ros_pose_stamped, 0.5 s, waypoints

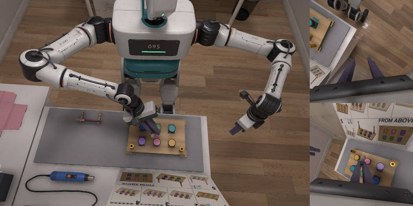R 444 12 151, 27 46 -85, 14 -89 -43, 9. L 420 388 129, 0 0 -100, -61 80 0, 49. Base. Camera 706 -35 989, -43 5 -90, 2 100 5
right_pose: {position: {x: 0.4439, y: 0.0117, z: 0.1506}, orientation: {x: -0.961, y: -0.037, z: -0.150, w: 0.232}}
right_gripper: {position: 0.0089}
left_pose: {position: {x: 0.4196, y: 0.3885, z: 0.1288}, orientation: {x: -0.319, y: 0.948, z: -0.001, w: 0.001}}
left_gripper: {position: 0.0488}
base: {forward: 0.0000, left: 0.0000, turn_left: 0.000}

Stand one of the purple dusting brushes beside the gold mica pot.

right_pose: {position: {x: 0.4978, y: 0.1288, z: 0.1486}, orientation: {x: -0.912, y: -0.310, z: -0.245, w: 0.110}}
right_gripper: {position: 0.0001}
left_pose: {position: {x: 0.4193, y: 0.3885, z: 0.1297}, orientation: {x: -0.313, y: 0.950, z: -0.001, w: 0.001}}
base: {forward: -0.0002, left: 0.0000, turn_left: 0.000}
